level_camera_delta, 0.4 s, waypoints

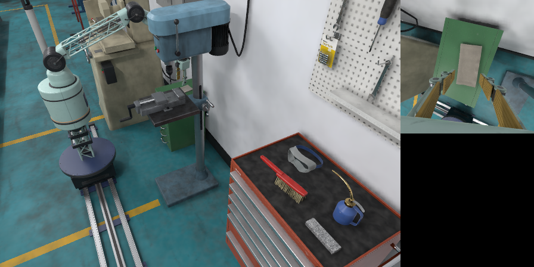R -205 1268 2257, -13 98 18, 58 22 -79, 81. Base. Camera 1405, -2 65 76, 100 2 0

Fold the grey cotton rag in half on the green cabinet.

R479456496491499494541 B500500500
